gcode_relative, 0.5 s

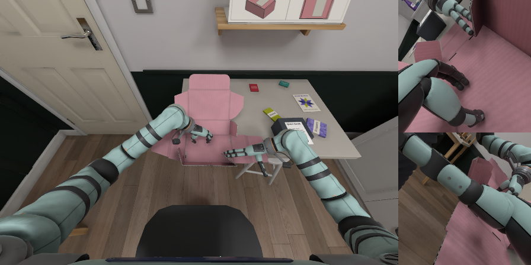R 383 -193 753, 0 26 -97, 2 97 26, 81, tips 103 2 27, 24 127 72, 4 128 85. L 460 -9 774, 0 -1 -100, -8 100 -1, 46, tips 13 -10 104, 18 -68 105, 4 -69 105. Base. Head 0 47. Camera 155 0 1314, 55 0 -84, 0 -100 0

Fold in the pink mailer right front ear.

T1 G91 G1 X5.8 Y-9.8 Z4.2
T1 M100 (index) -4.1 -18.9 20.6
T2 G91 G1 X0.0 Y0.0 Z0.0 A0.0 B0.0 C0.0 S42.9
T2 M100 (index) -0.3 -1.1 0.4
T2 M100 (middle) -1.0 0.4 0.8
